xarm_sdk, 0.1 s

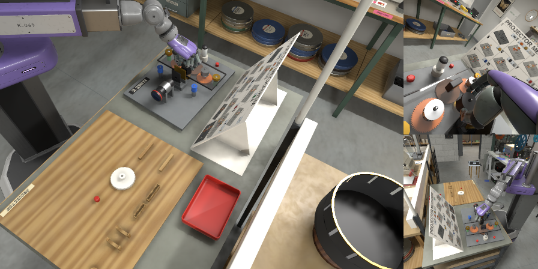R 367 594 79, 0 0 -100, 75 66 0, 35, tips 15 22 122, 23 72 123, 6 72 123, -8 31 77, -18 32 69. Base. Camera 1033 111 842, -42 37 -83, 59 80 6
arm.set_servo_cartesian([366.7, 593.5, 79.0, -179.9, 0.0, 131.0])
arm.set_gripper_position(320)
arm.move_thumb(15.3, 21.9, 121.7)
arm.move_index(23.5, 71.8, 122.5)
arm.move_middle(6.4, 71.9, 122.5)
arm.move_ring(-8.3, 31.1, 76.9)
arm.move_little(-18.0, 32.2, 69.2)
base.move(0.0, 0.0, 0.0)

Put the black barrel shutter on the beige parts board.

arm.set_servo_cartesian([366.8, 593.1, 92.0, -179.9, 0.0, 131.0])
arm.set_gripper_position(177)
arm.move_thumb(16.1, 31.9, 119.2)
arm.move_index(22.6, 68.1, 121.6)
arm.move_middle(6.4, 64.9, 120.5)
arm.move_ring(-8.3, 30.1, 72.9)
arm.move_little(-16.0, 31.2, 65.2)
